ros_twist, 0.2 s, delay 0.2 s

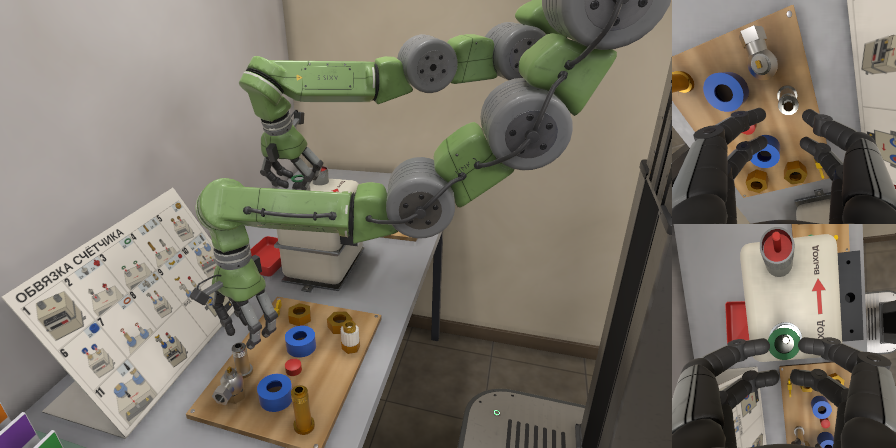R 615 6 955, 0 -30 -95, -100 6 -2, 28, tips 18 -21 131, 18 22 131, -18 14 128, -18 -14 128. L 584 315 800, 0 0 -100, 94 -34 0, 40, tips 18 28 146, 18 -28 147, -18 -28 146, -18 28 146. Base. Camera 147 891 1370, 35 -81 -46, -93 -36 -7

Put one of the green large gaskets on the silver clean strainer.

right_twist: {linear: {x: 0.000, y: 0.000, z: 0.000}, angular: {x: 0.00, y: 0.00, z: 0.00}}
right_gripper: {position: 0.013}
right_thumb: {thumb_x: 0.000, thumb_y: -0.010, thumb_z: 0.001}
right_index: {index_x: 0.000, index_y: 0.020, index_z: 0.005}
right_middle: {middle_x: 0.000, middle_y: 0.015, middle_z: 0.003}
right_ring: {ring_x: 0.000, ring_y: -0.014, ring_z: 0.002}
left_twist: {linear: {x: 0.000, y: 0.000, z: 0.000}, angular: {x: 0.00, y: 0.00, z: 0.00}}
left_gripper: {position: 0.040}
left_thumb: {thumb_x: 0.000, thumb_y: 0.000, thumb_z: 0.000}
left_index: {index_x: 0.000, index_y: 0.000, index_z: 0.000}
left_middle: {middle_x: 0.000, middle_y: 0.000, middle_z: 0.000}
left_ring: {ring_x: 0.000, ring_y: 0.000, ring_z: 0.000}
cmd_vel: {linear: {x: 0.000, y: 0.000}, angular: {z: 0.00}}
